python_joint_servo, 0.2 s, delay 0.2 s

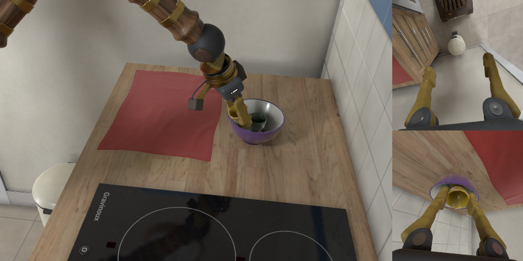R joints 145 30 -58 92 46 -24 -39, 323 -727 92, 24 -37 -90, 84 54 0, 36. L joints 150 -10 42 78 -14 -73 46, 428 -42 249, 0 1 -100, 0 100 1, 100. Torso joints 399. Camera -428 -702 640, 77 7 -63, 11 -99 3
right.servo_j([2.525, 0.520, -1.015, 1.610, 0.803, -0.425, -0.688])
right.gripper.move(0.036)
left.servo_j([2.625, -0.178, 0.739, 1.358, -0.246, -1.282, 0.798])
left.gripper.move(0.100)
torso.move(0.399)

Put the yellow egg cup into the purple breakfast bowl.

right.servo_j([2.494, 0.525, -1.012, 1.584, 0.797, -0.453, -0.667])
right.gripper.move(0.030)
